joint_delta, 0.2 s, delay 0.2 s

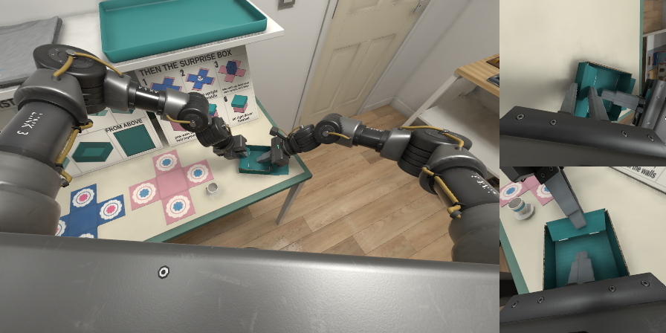R joints 65 26 -91 86 -38 6 51, 523 -13 23, 0 72 -70, 100 0 0, 0. L joints 88 21 -119 103 -36 -19 -13, 530 62 44, 26 -37 -89, -1 -93 38, 22. Torso joints 756. Base. Head 3 59. Camera 116 5 637, 52 3 -85, 6 -100 0

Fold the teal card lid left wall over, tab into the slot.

R498496495491497499499500 L509472496485465504523499 B500500500 E499500
